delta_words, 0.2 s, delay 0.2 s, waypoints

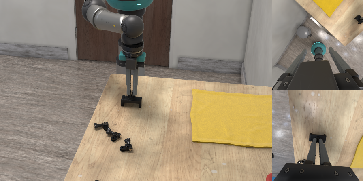R 0 730 1321, 0 100 0, 99 0 -14, 9. L 219 483 1623, 0 100 0, -80 0 -60, 80. Camera 1665, 1 48 88, 100 -2 0

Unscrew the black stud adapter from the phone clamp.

R down 10 tipaway 0 close 8 L right 0
